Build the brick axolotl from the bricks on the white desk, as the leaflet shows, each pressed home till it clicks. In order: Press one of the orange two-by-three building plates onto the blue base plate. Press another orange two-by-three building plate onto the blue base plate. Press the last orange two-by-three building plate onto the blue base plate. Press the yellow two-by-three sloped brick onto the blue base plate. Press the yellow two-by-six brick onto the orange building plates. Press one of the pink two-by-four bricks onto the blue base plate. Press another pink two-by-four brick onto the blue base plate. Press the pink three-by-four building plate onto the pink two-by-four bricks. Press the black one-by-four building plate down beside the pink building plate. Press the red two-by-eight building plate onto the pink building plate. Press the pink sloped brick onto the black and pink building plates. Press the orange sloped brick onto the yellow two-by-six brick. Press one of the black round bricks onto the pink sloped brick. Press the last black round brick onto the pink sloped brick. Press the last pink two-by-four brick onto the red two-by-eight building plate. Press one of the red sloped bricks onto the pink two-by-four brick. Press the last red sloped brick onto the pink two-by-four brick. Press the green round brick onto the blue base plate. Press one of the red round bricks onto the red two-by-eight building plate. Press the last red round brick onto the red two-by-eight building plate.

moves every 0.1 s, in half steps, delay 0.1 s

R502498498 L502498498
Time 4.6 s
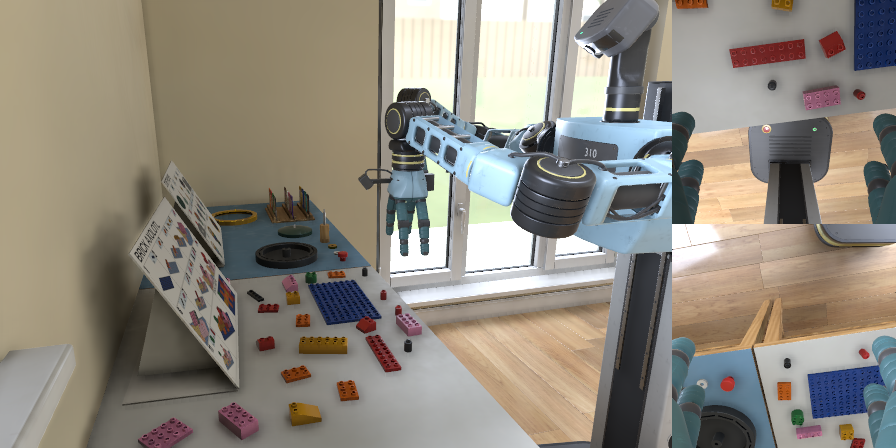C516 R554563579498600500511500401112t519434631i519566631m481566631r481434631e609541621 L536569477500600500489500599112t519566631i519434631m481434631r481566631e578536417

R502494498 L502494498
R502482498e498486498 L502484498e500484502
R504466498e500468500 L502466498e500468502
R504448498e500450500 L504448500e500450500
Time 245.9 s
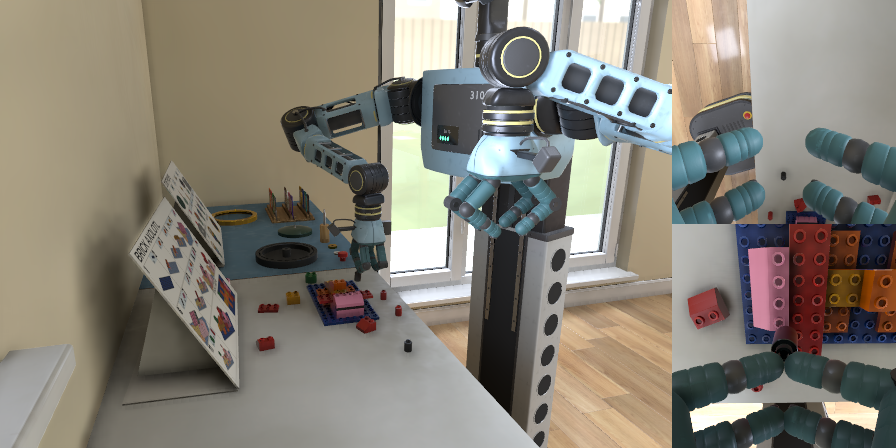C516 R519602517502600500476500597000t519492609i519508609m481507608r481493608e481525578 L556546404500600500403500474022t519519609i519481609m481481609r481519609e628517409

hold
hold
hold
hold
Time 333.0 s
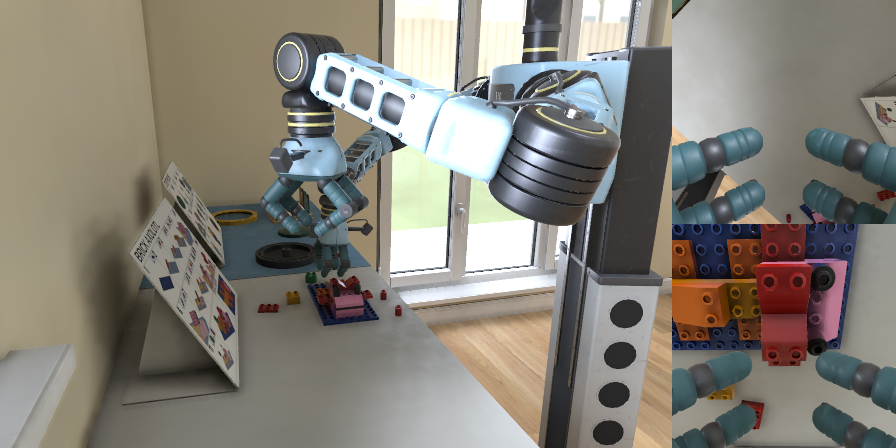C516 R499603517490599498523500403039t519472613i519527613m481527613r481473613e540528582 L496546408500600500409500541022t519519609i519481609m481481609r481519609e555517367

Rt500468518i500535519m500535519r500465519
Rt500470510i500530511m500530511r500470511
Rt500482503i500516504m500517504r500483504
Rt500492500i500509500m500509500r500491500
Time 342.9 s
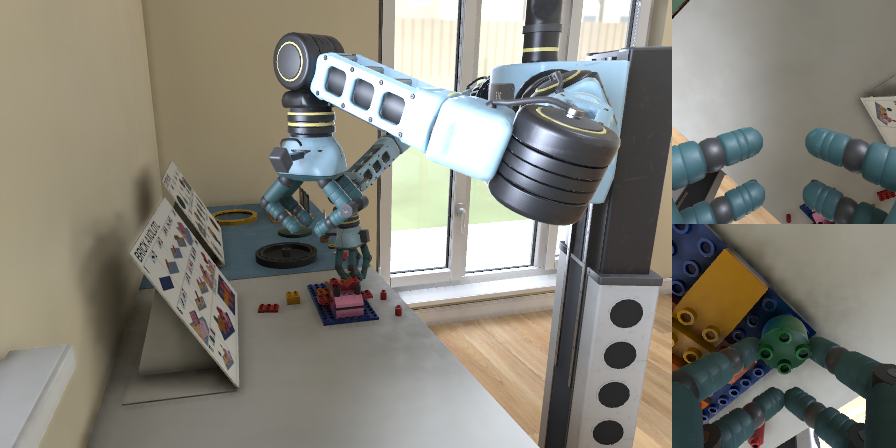C516 R514618554514599492552500585026t519479631i519521631m481507626r481493626e559525601 L496546408499600500409500541022t519519609i519481609m481481609r481519609e555517367

R504502504
R502506502
R502508500
R502504500
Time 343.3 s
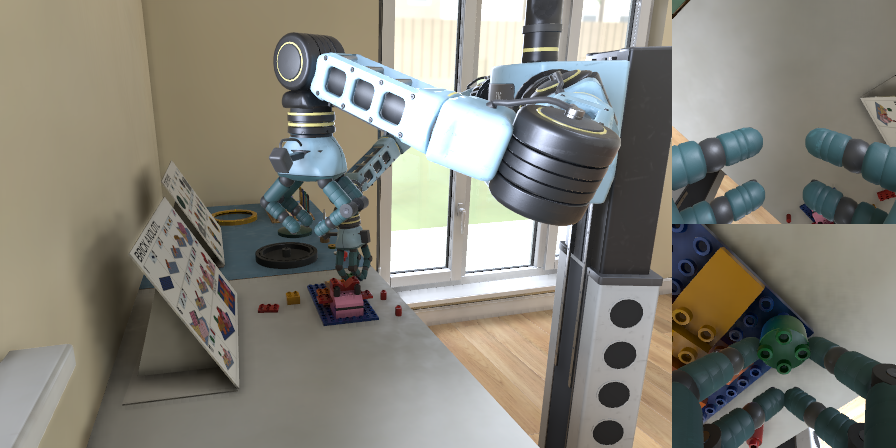C516 R515618554513599492552500585026t519479631i519521631m481507626r481493626e559525601 L497546408499600500409500541022t519519609i519481609m481481609r481519609e555517367

R502498500
hold
hold
hold
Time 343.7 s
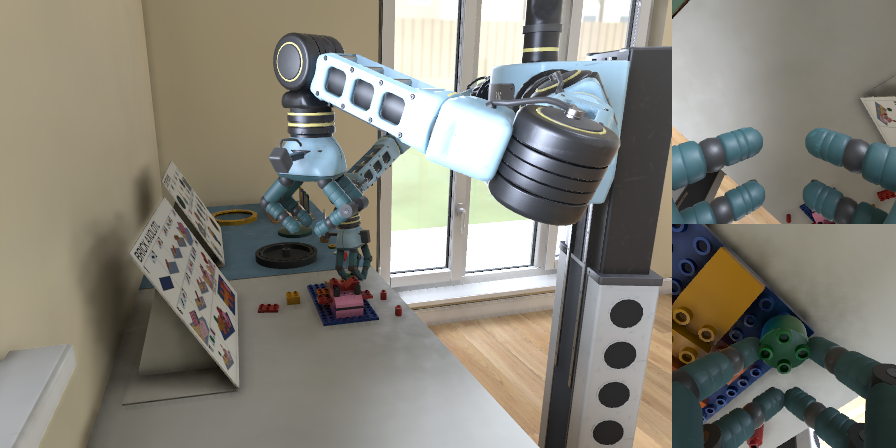C516 R515618554514599492552500585026t519479631i519521631m481507626r481493626e559525601 L496546408499600500409500541022t519519609i519481609m481481609r481519609e555517367

hold
Rt500506499i500491498m500499500r500501500
Rt500501500i500501500m500501500r500501500
Rt500498500i500502500m500502500r500498500
Rt500496500i500504500m500504500r500496500
Rt500490499i500509499m500515502r500484502
Rt500490500m500517504r500482504
Rt500495500i500504500m500516503r500484503
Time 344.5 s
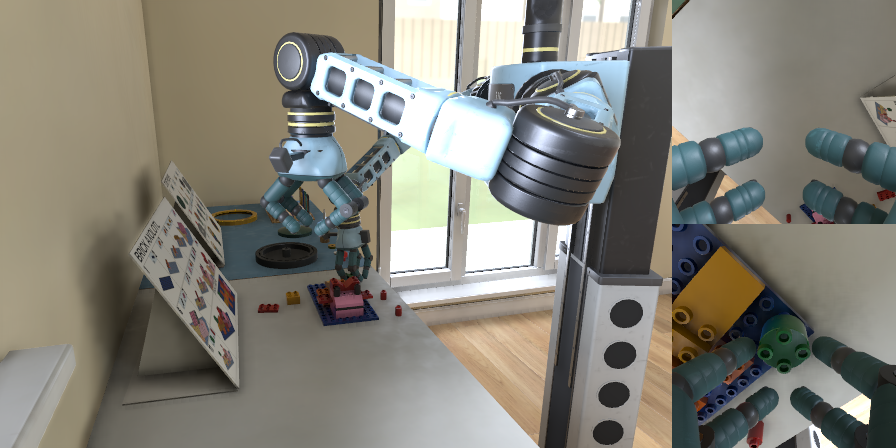C516 R515618554514599492552500585043t519470631i519529631m481518628r481482629e559525601 L496546408499600500409500541022t519519609i519481609m481481609r481519609e555517367

R500498500500502500500m500511502r500489502
R500492500t500502500
R500480500t500501500m500504501
R502470500
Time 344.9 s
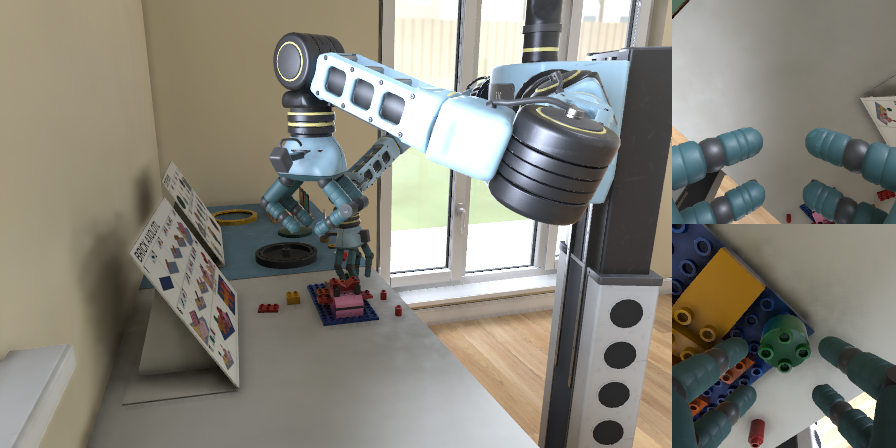C516 R514617554514599492553500585044t519470631i519530631m481529630r481471631e559525601 L496546408500600500409500541022t519519609i519481609m481481609r481519609e555517367

R502462500
R502466502t500512500i500488500m500489500r500511500
R500478502498500502500
Rt500512500i500488500m500488500r500511501
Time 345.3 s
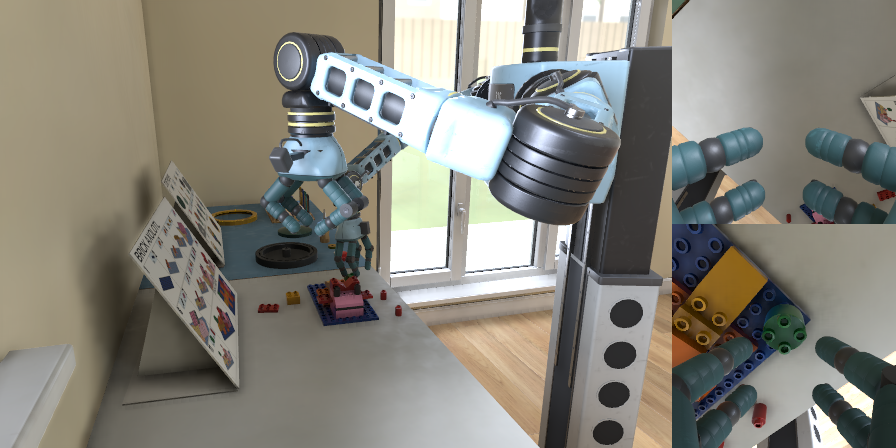C516 R514611554513599492553500585028t519478631i519523631m481523631r481478631e560523602 L496546408499600500409500541022t519519609i519481609m481481609r481519609e555517367

R500498500t500511500i500488500m500488500r500511500
R502506500t500503499i500494498m500495499r500504499
R502514500t500511495i500482493m500483493r500516493
R502520500t500503499i500496499m500496499r500504499
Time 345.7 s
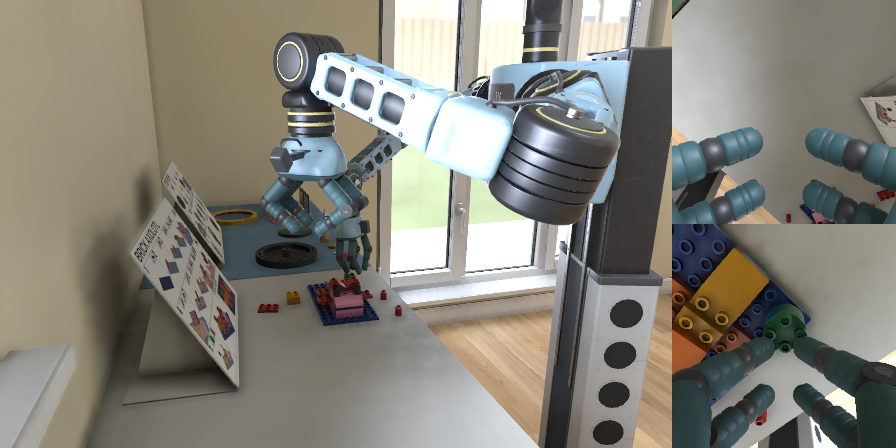C516 R514612554513599491553501585007t519487630i519511629m481512630r481488630e560523602 L496546408499600500409500541022t519519609i519481609m481481609r481519609e555517367

R502520500t500511496i500485494m500485494r500515494
R502518500t500498502i500504503m500503503r500497503
R504518500t500503499i500494498m500494498r500506498
R506520501t500510495i500482490m500482490r500518490
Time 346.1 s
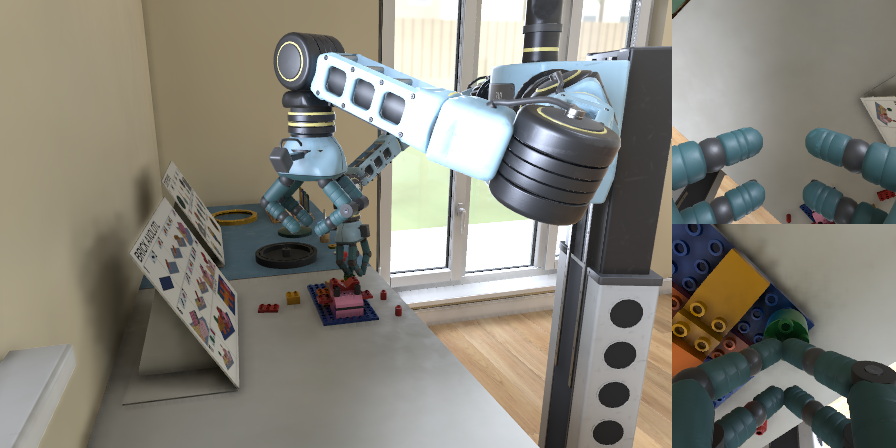C516 R514615554512599491553501585000t519492628i519506629m481507629r481492629e560524602 L497546408499600500409500541022t519519609i519481609m481481609r481519609e555516367

R506522503t500513494i500478487m500478487r500522487
R507524505t500509497i500483491m500483491r500517491
Rt500509497i500482490m500482490r500518490
R505512506t500509497i500481489m500481489r500519489
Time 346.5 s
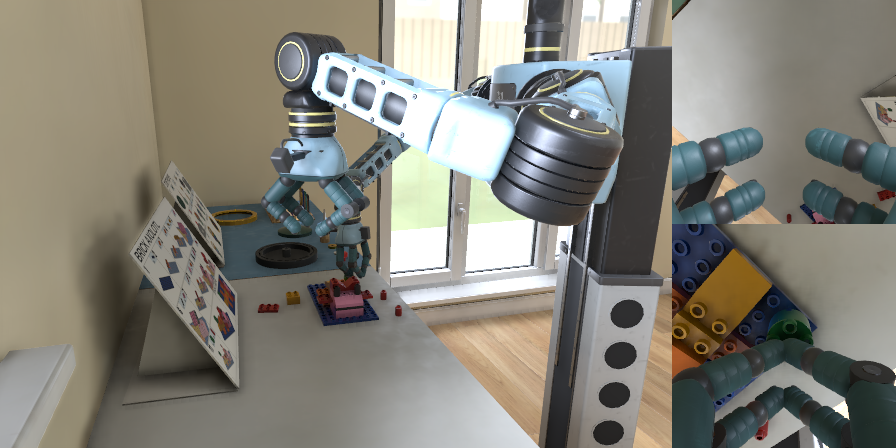C516 R514615554511599492552502585000t519495626i519505628m481505628r481494628e560525602 L497546408499600500409499541022t519519609i519481609m481481609r481519609e555517367

R505496506500500496500
R505484506m500482489r500518490
R505480506i500482489m500482490
R504478502t500510496i500483491m500483491r500517491
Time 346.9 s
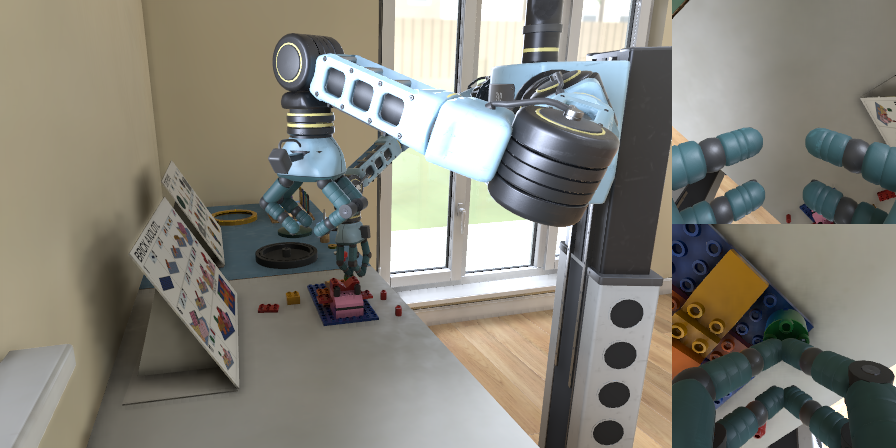C516 R514614555512599491552501585000t519494628i519504628m481505628r481494628e560524602 L496546409500600500409500541022t519519609i519481609m481481609r481519609e555517367

R504480500t500494503i500506503m500505503r500495503
R502482500t500493503i500507503m500507503r500493503
R500482502t500487503i500514503m500514503r500487503
R498484502t500483501i500520501m500519501r500481501
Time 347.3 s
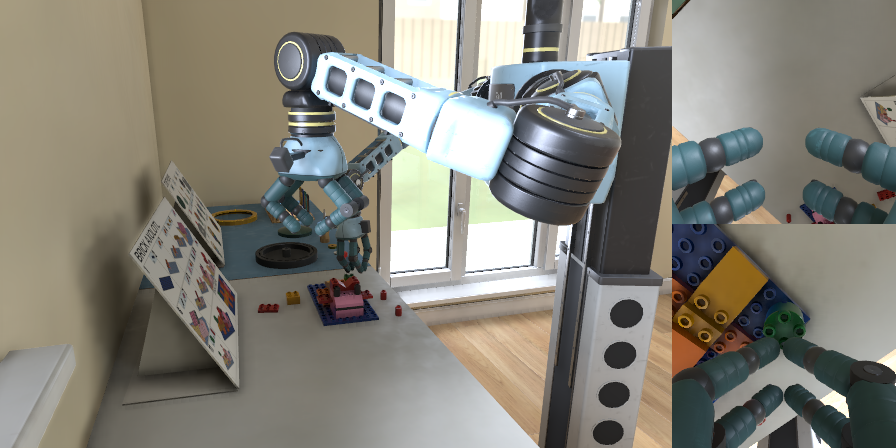C516 R514611555512599491552501585008t519486631i519511631m481511631r481488631e561523603 L497546408499600500409500541022t519519609i519481609m481481609r481519609e555517367

Rt500484500i500519500m500519500r500482500
hold
Rt500495500
Ri500503500r500497500
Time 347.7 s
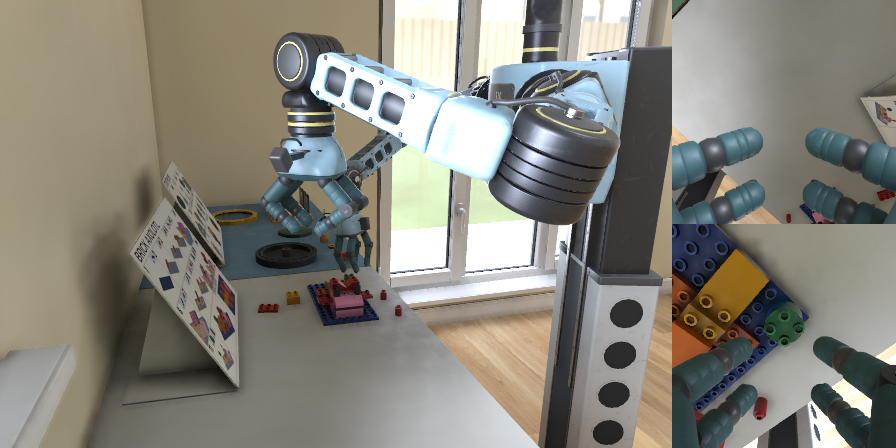C516 R514609555513599491552501585042t519471631i519529631m481529631r481471631e561522603 L496546408499600500409500541022t519519609i519481609m481481609r481519609e555517367

hold
R502492502
R502454502
R502416502t500505500i500495500m500495500r500505500
R506402497
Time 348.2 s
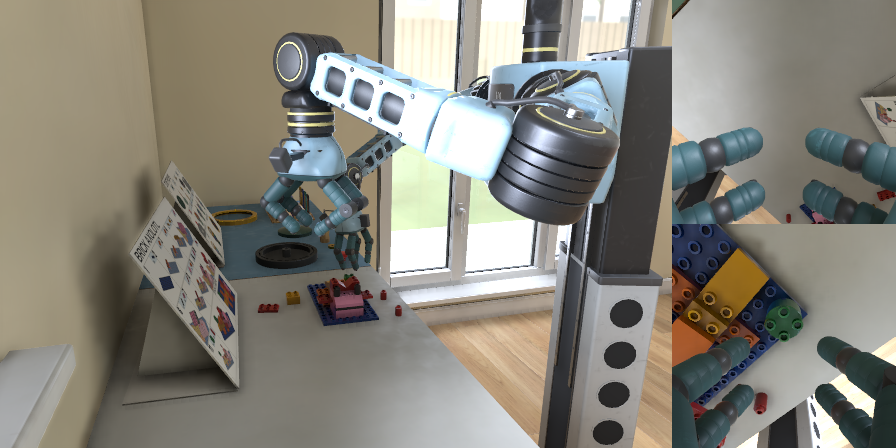C516 R514604555512599491553501585041t519471631i519529631m481529631r481471631e563520604 L496546408500600500409500541022t519519609i519481609m481481609r481519609e555517367

R515418490500496500500t500505500i500495500m500495500r500505500
R535458470502480504500t500504500i500495500m500495500r500505500e505482506
R557498449505462507500t500507498i500491498m500491498r500509498
R575532429505442511500t500502500i500498500m500497500r500502500
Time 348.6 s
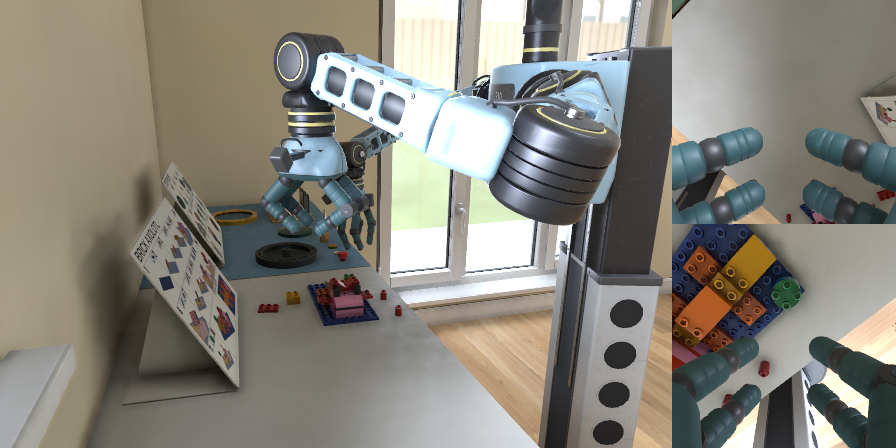C516 R518594551511599494545501589028t519478631i519522631m481523631r481478631e564517606 L496546408500600500409500541022t519519609i519481609m481481609r481519609e555517367

R583550418506430515500
R584558420504430516500
R577562431502440514500
R557558451499460510500
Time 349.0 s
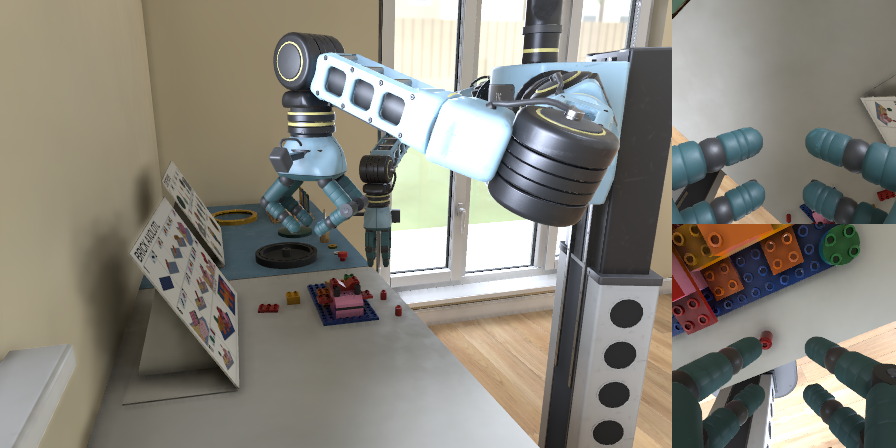C516 R531603538503600500508500600027t519478631i519522631m481522631r481478631e561522603 L496546408499600500409500541022t519519609i519481609m481481609r481519609e555517367

R535552472498478504500
R517534488
hold
hold
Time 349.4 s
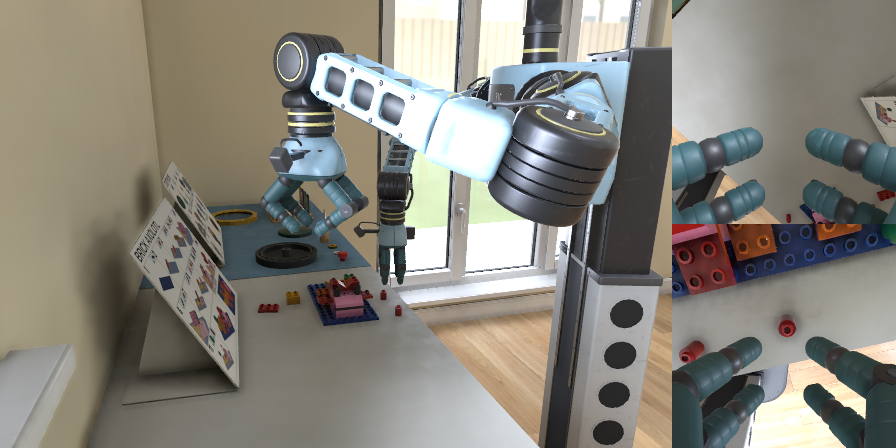C516 R535610535502600499498501600027t519478631i519522631m481522631r481478631e559526601 L496546408499600500409500541022t519519609i519481609m481481609r481519609e555517367

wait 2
Rt500498501i500502501m500503501r500498501
Rt500487503i500513503m500513503r500487503
Rt500474503i500529503m500529503r500472503
Rt500466500i500536500m500538500r500462500
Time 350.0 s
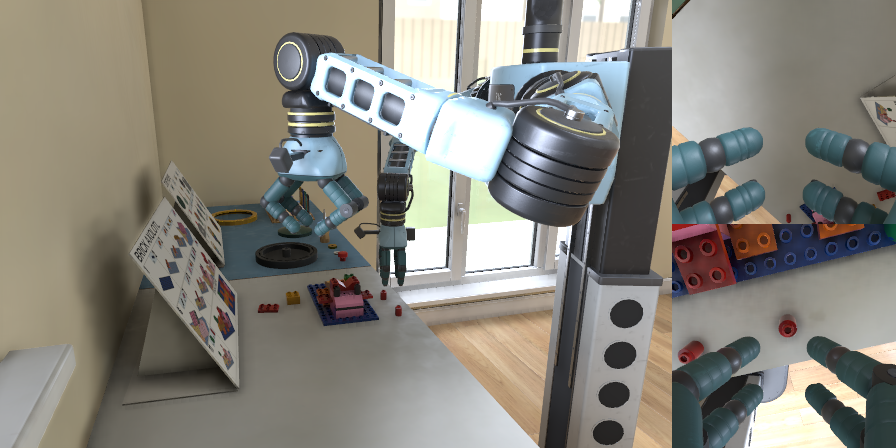C516 R535610535502600499498501600041t519471633i519528633m481528633r481472633e559526601 L496546408499600500409500541022t519519609i519481609m481481609r481519609e555517367

Rt500469497i500533497m500533497r500467497
Rt500480496
hold
hold
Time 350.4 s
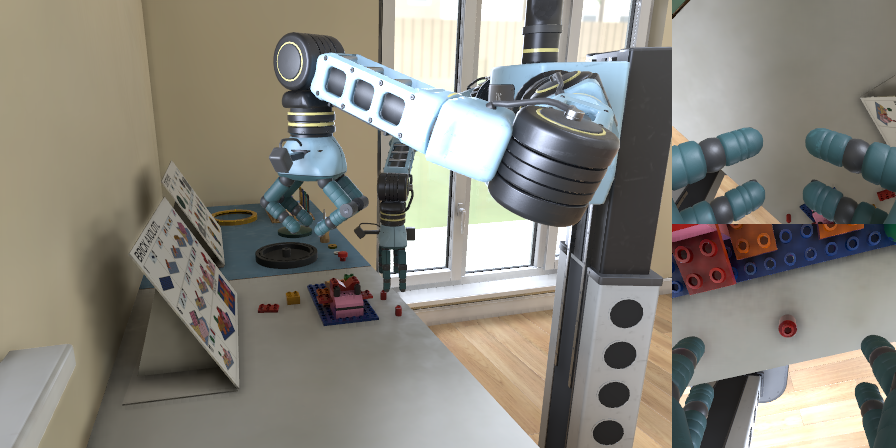C516 R535610535502600499498501600111t519436631i519563632m481563632r481437632e559526601 L496546408499600500409500541022t519519609i519481609m481481609r481519609e555517367

Rt500499500
Rt500512500i500489500m500488500r500512500
Rm500488500r500512500
Rt500511500i500489500m500489500r500511500
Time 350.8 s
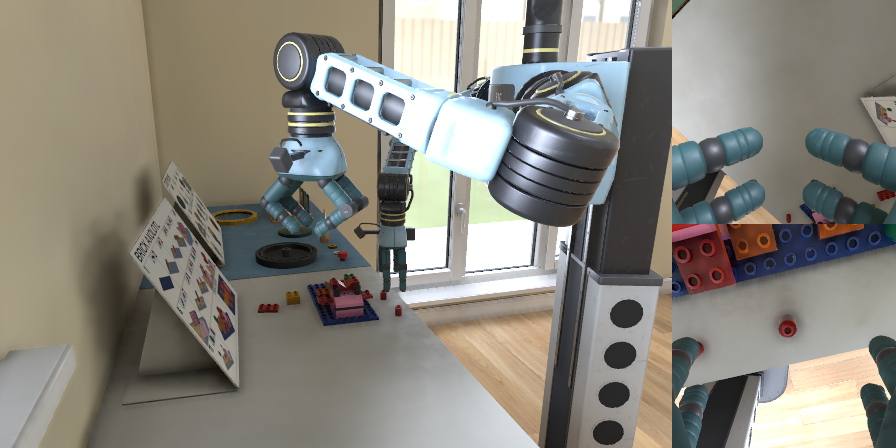C516 R535610535502600499498501600098t519444631i519558632m481557632r481443632e559526601 L496546408499600500409500541022t519519609i519481609m481481609r481519609e555517367

Rt500511499i500490499m500490499r500510499
Rt500512497i500490500m500489499r500511499
Rt500512492i500489496m500489495r500511495
Rt500517483i500489488m500487487r500513487
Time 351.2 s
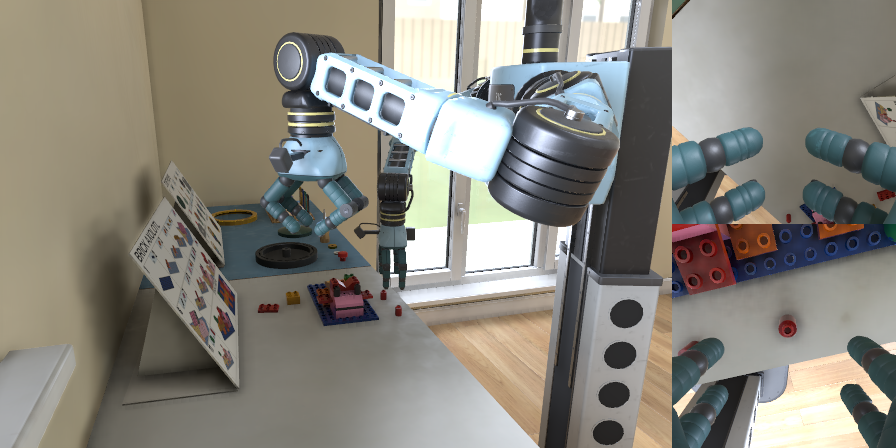C516 R535610535502600499498501600072t519458628i519546631m481545630r481455630e559526601 L496546408499600500409500541022t519519609i519481609m481481609r481519609e555517367

Rt500515484i500485484m500484482r500516482
Rt500511488i500485484m500486485r500514485
Rt500508493i500488488m500490489r500510489
Rt500506496i500491491m500491493r500509493
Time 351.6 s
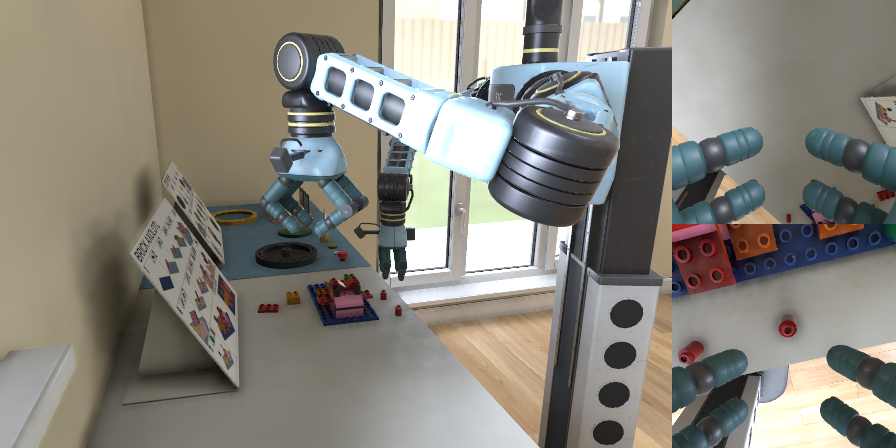C516 R535610535502600499498501600039t518474611i519529614m481528613r481472613e559526601 L496546408499600500409500541022t519519609i519481609m481481609r481519609e555517367

Rt500502498i500493495
Rt500502499i500498498m500498498r500502498
hold
R502508502t500505499i500498499m500498499r500502499
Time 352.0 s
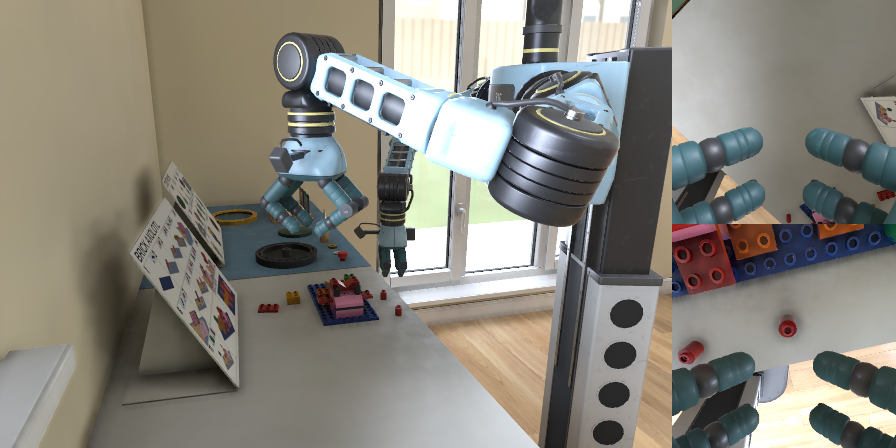C516 R535610535502600499498501600030t518478609i519524609m481524609r481476609e559526601 L496546408499600500409500541022t519519609i519481609m481481609r481519609e555517367

R502520502t500505500i500495500m500495500r500505500
R502534504t500505500i500494500m500494500r500506500
R502544504500498502500t500501499i500496498m500496498r500504498
R503548506t500504500i500496500m500496500r500504500
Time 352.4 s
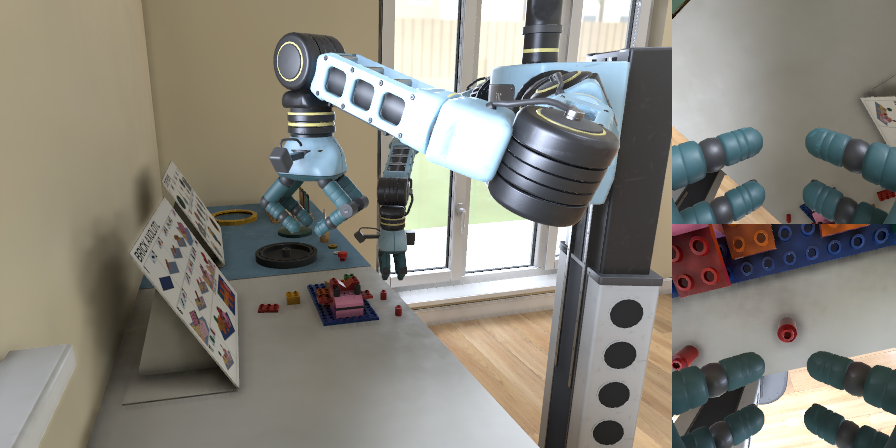C516 R535615535502600499498501600020t518483609i519519609m481519609r481481609e559528600 L496546408499600500409500541022t519519609i519481609m481481609r481519609e555517367

R502544504t500505500i500495500m500495500r500505500e491512489
R504534502t500504501e491508491
R502522502t500503500i500495500m500496500r500504500e493506493
R502514502t500505500i500495500m500495500r500505500
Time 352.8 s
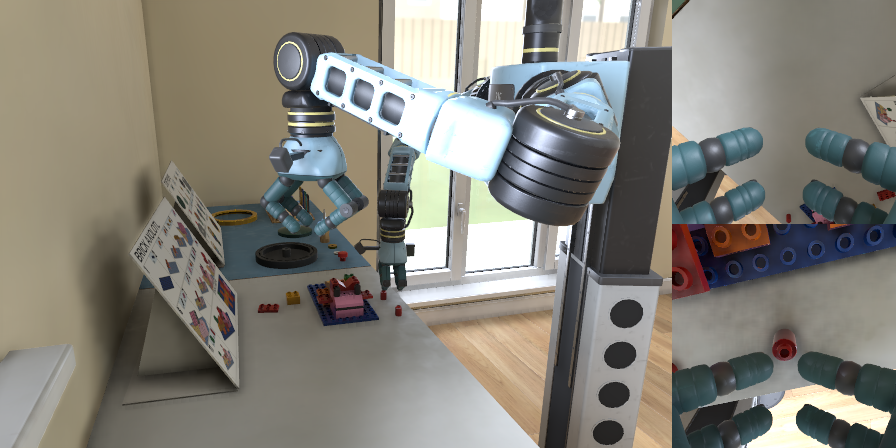C516 R536621536501600500498500600011t518487609i519514609m481514609r481486609e558530599 L496546408499600500409500541022t519519609i519481609m481481609r481519609e555517367

Rt500505500i500495500r500505500
R502504500t500505500i500495500m500495500r500505500
R502504500t500505500i500495500m500495500r500505500
Rt500504500i500495500m500495500r500505500
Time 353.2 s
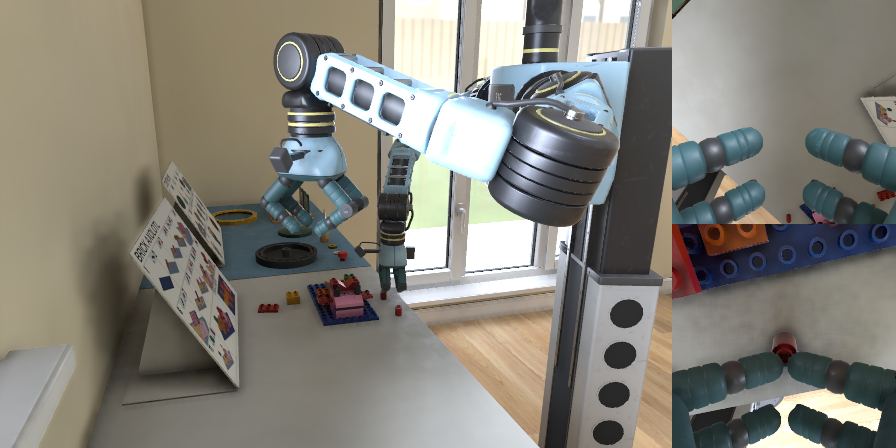C516 R535622536501600499498501600000t518493609i519509609m481509609r481492609e557530598 L496546408499600500409500541022t519519609i519481609m481481609r481519609e555517367

R502502502t500499500i500501500m500495500r500504500
R502500504t500501499i500497498m500499499r500501499
R500498502t500502497i500495496m500498497r500502497
R500490502t500503498i500496498
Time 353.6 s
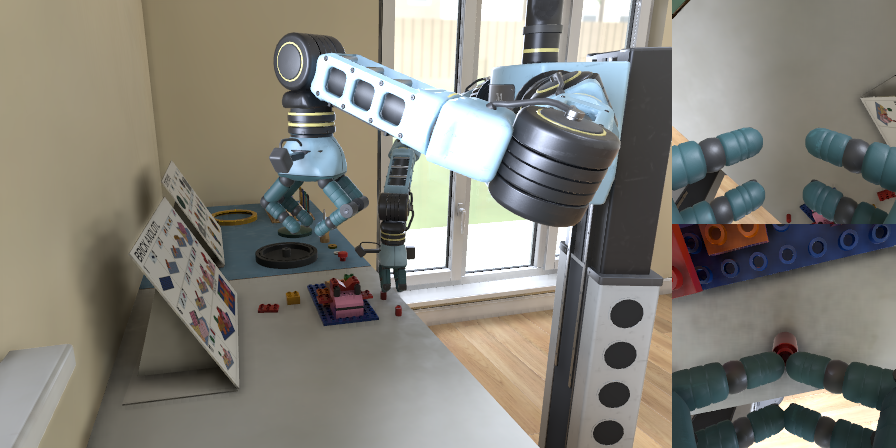C516 R535622536501600499498501600000t518493609i519509609m481507609r481493609e558530599 L496546408500600500409500541022t519519609i519481609m481481609r481519609e555517367

R502480500i500495498m500497498r500503498
R502474500
R502470500i500495497
R502470502
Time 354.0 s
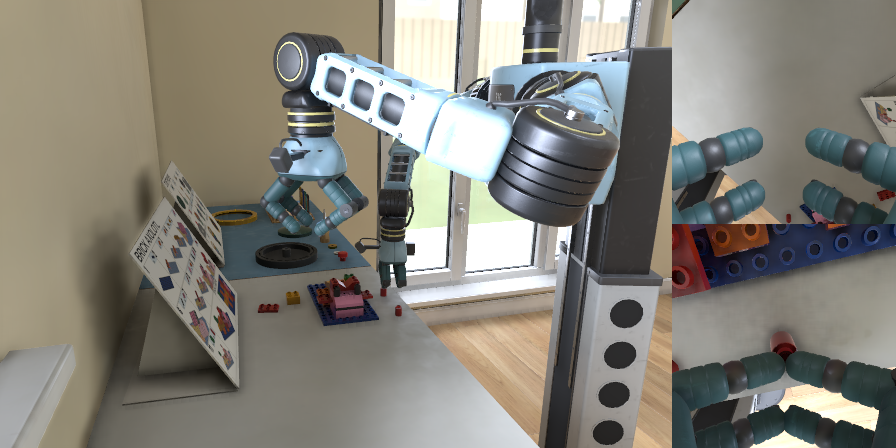C516 R535619536501600499498501600000t518493609i519509610m481506608r481494608e558528600 L496546408499600500409500541022t519519609i519481609m481481609r481519609e555517367

R502470502
R502476500
hold
hold
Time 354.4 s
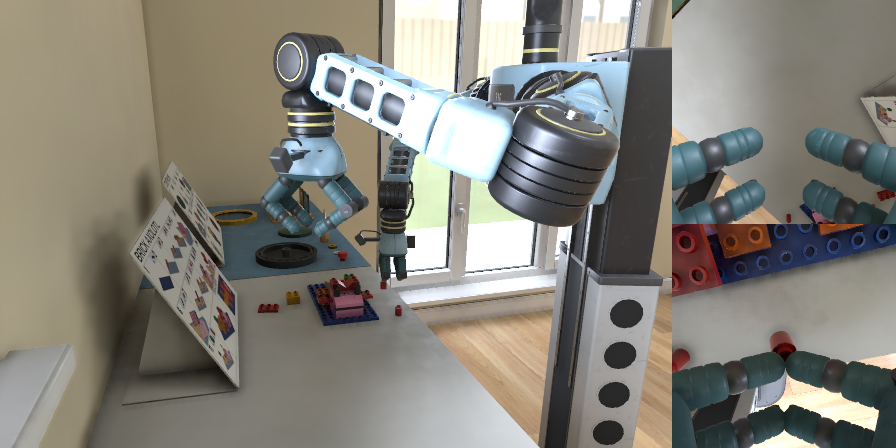C516 R535615536501600499498501600000t518493609i519509610m481506608r481494608e559527601 L496546408499600500409500541022t519519609i519481609m481481609r481519609e555517367

hold
hold
R500490500
R498478498
R491466493500502500500
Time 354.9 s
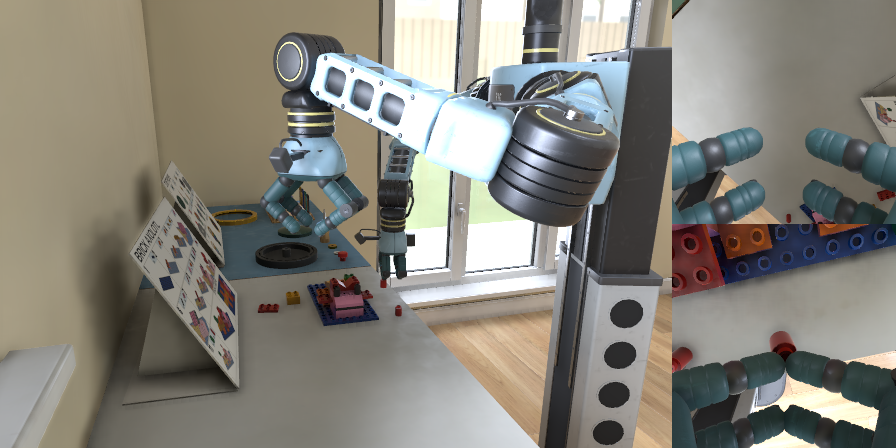C516 R535613535501600499498501600000t518493609i519509610m481506608r481494608e559526601 L496546408499600500409500541022t519519609i519481609m481481609r481519609e555517367

R484460486
R477452476502504500500
R470446467500504500500
R466442466500506498500
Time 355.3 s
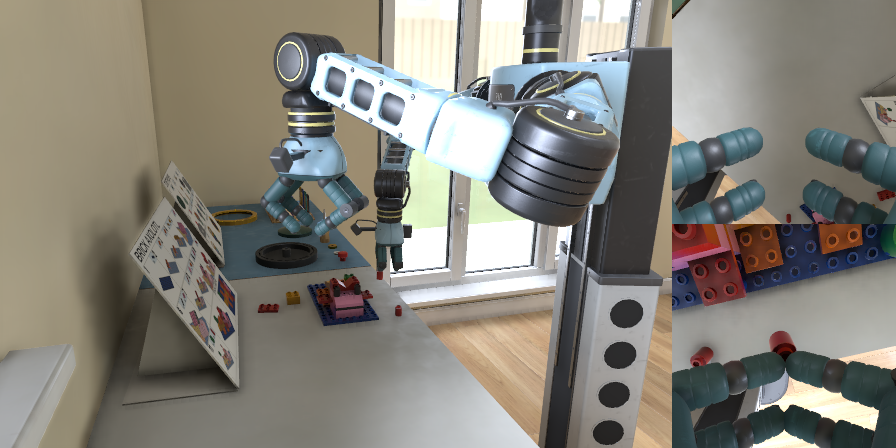C516 R532606532501600500499500600000t518493609i519509610m481506608r481494608e556524599 L496546408499600500409500541022t519519609i519481609m481481609r481519609e555517367

R464442464
R466452468500504500500
R473468473500504500500
R482500482
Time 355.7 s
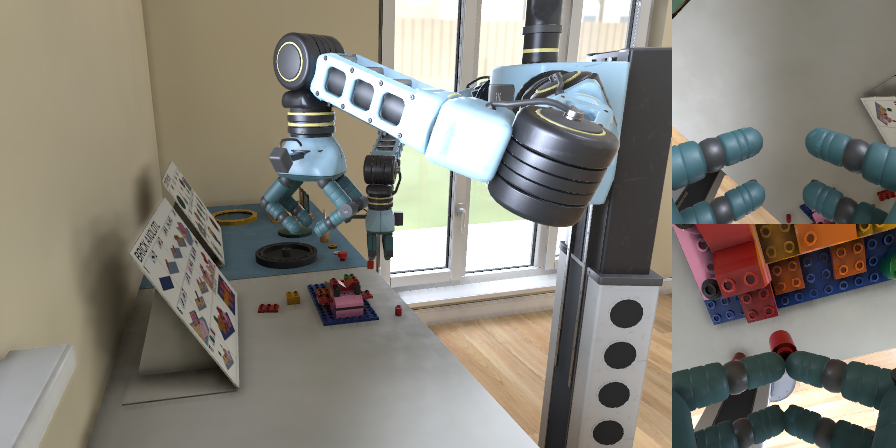C516 R526598527502600500502500600000t518493609i519509610m481506608r481494608e551522596 L496546408499600500409500541022t519519609i519481609m481481609r481519609e555517367

R491528491
R500550496t500503499i500495495m500498498
R504556500
R504552502e495514491
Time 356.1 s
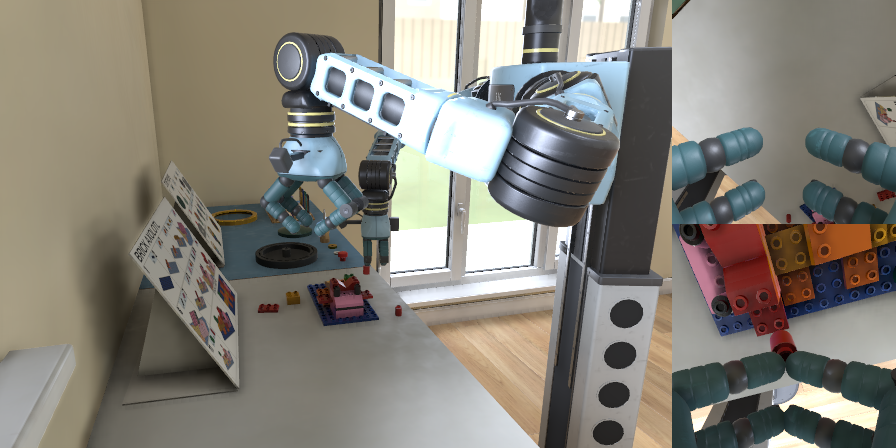C516 R525604525502600500503500600000t519493609i519509609m481506608r481494608e549525593 L496546408499600500409500541022t519519609i519481609m481481609r481519609e555517367

R504542502e497514492
R502530502e497508494
R502520500
R500512500
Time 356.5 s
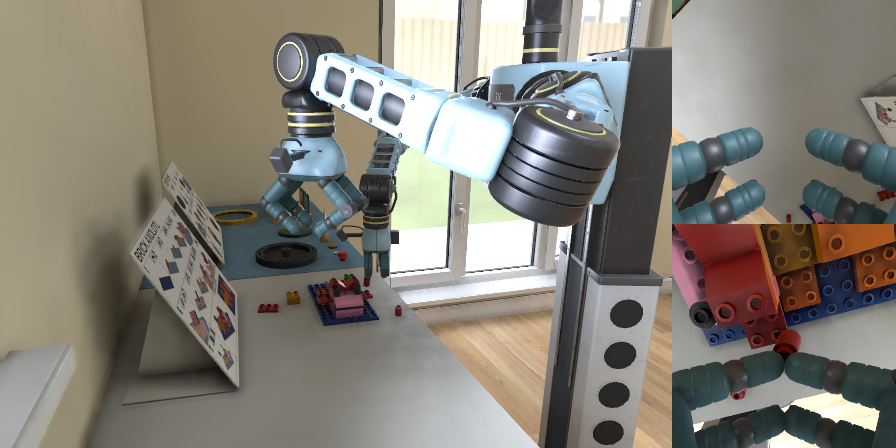C516 R525610525502600500503500600000t519493610i519508608m481506608r481494608e549527592 L496546408499600500409500541022t519519609i519481609m481481609r481519609e555517367

hold
Ri500496498
hold
hold
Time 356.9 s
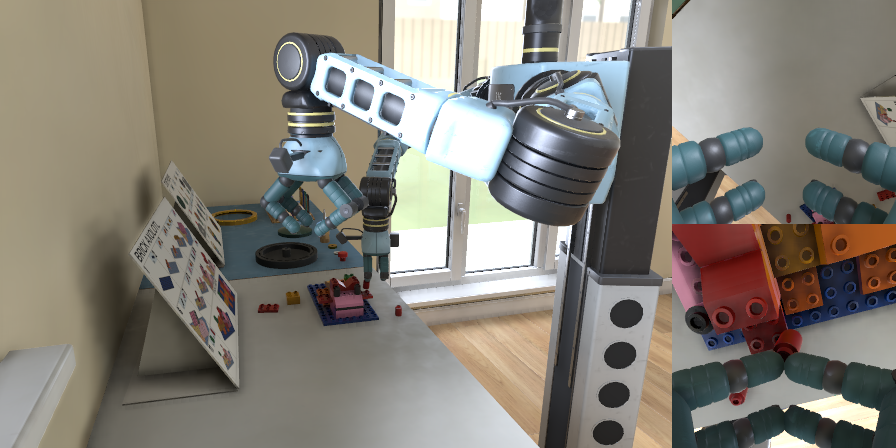C516 R525611525502600500503500600000t519493610i519508608m481506608r481494608e548527592 L496546408499600500409500541022t519519609i519481609m481481609r481519609e555517367

R502498500488500497500
R502496498475498493500
R502496496466498488500
R502496496464498488500
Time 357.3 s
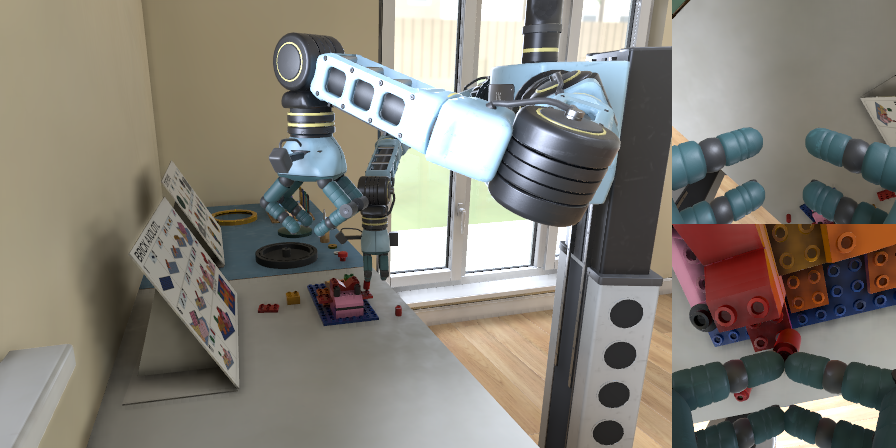C516 R525611524505599489502510599000t519493610i519508608m481506608r481494608e551527595 L496546408499600500409500541022t519519609i519481609m481481609r481519609e555517367

R502498498473500493500
R502500500
R502502500494500499500t500504496i500496498
hold
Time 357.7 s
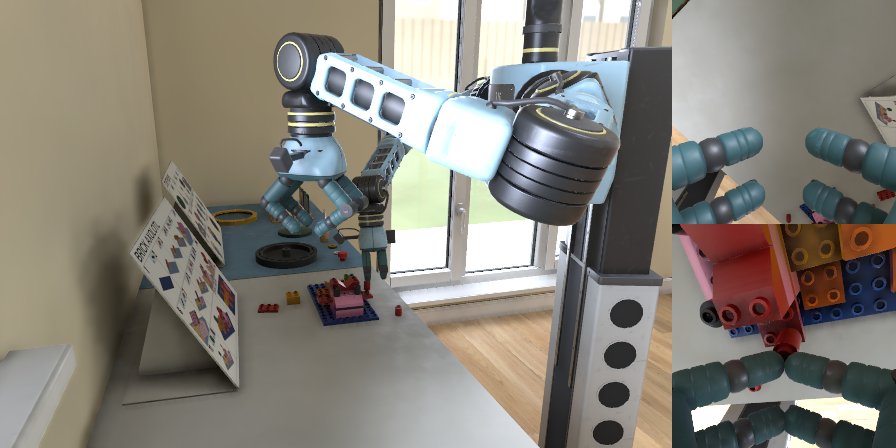C516 R525611524509597478503522598000t519493610i519508609m481506608r481494608e555527597 L496546408499600500409500541022t519519609i519481609m481481609r481519609e555517367

hold
hold
R502500502512500499500i500494497m500497498r500503498
R502500500524500497500t500504497i500492494m500495496r500505496
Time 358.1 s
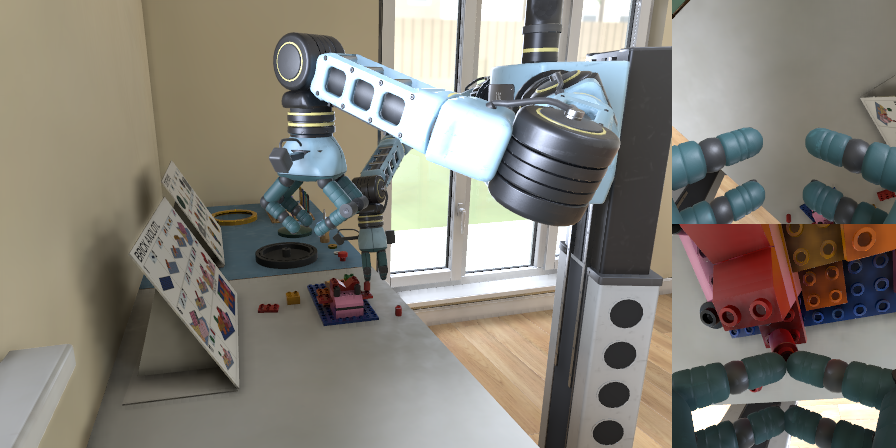C516 R525611524510597479503521598000t519494608i519509610m481506608r481494608e554527597 L496546408499600500409500541022t519519609i519481609m481481609r481519609e555517367

R500498498534500496500
R500498498536500496500t500504498i500491493
R500498500528500497500
hold
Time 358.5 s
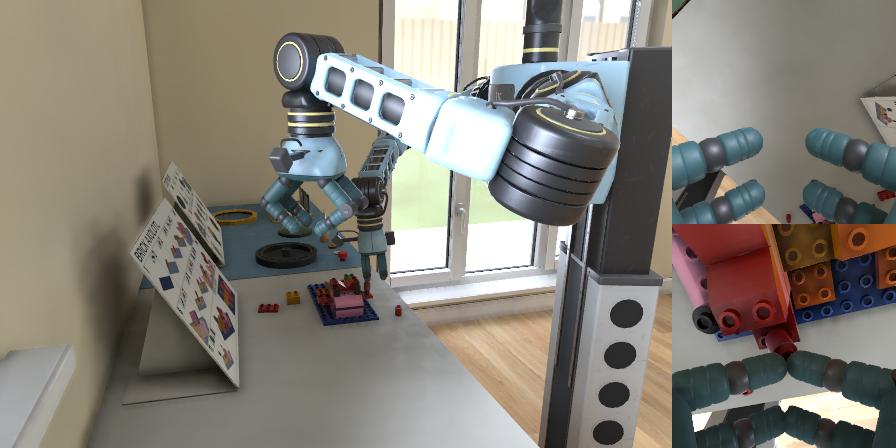C516 R525611524512599497503503600000t519494608i519509610m481506607r481494608e547528590 L496546408500600500409500541022t519519609i519481609m481481609r481519609e555517367

R502500502
hold
hold
hold
R502498502
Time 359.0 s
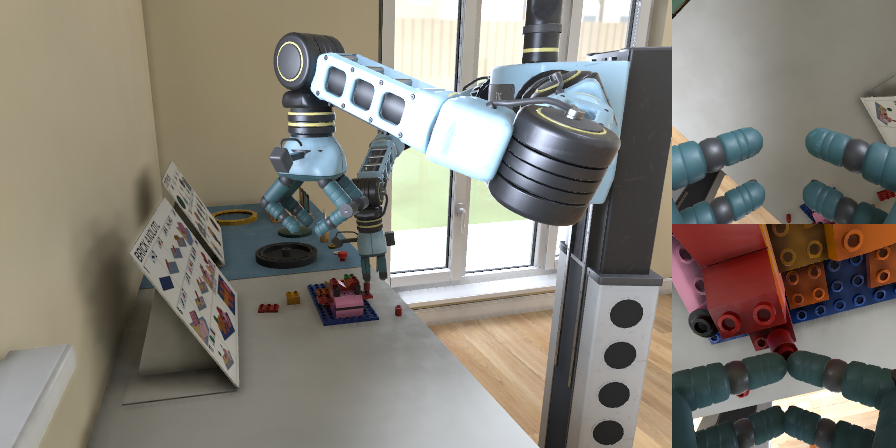C516 R525611524512599500503500600000t519494608i519509610m481506607r481494608e546528589 L496546408499600500409500541022t519519609i519481609m481481609r481519609e555517367

hold
R503498506
Rt500504499i500490492
R503500506
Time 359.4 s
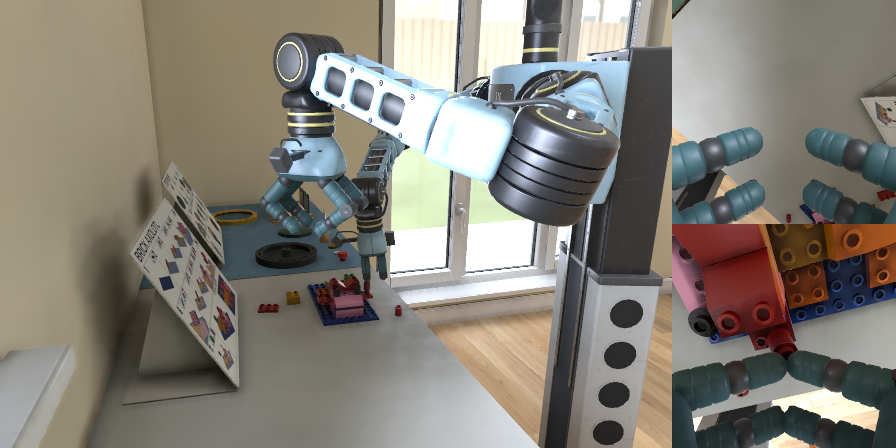C516 R525611524512599500503500600000t519494608i519509610m481506607r481494608e547528590 L496546408499600500409500541022t519519609i519481609m481481609r481519609e555517367

R502502504
hold
hold
hold
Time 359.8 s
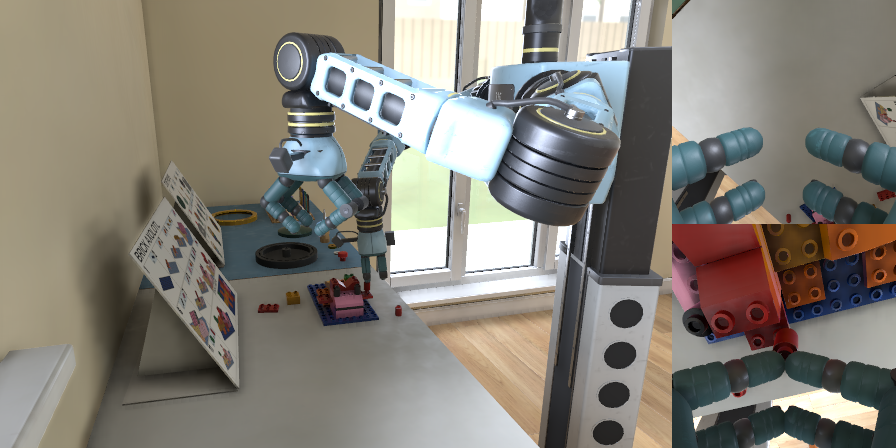C516 R525611525512599500503500600000t519493610i519508610m481506607r481494608e547528590 L496546408499600500409500541022t519519609i519481609m481481609r481519609e555517367

R502502498t500505495m500494496r500505496
R502502496
hold
Rt500506496
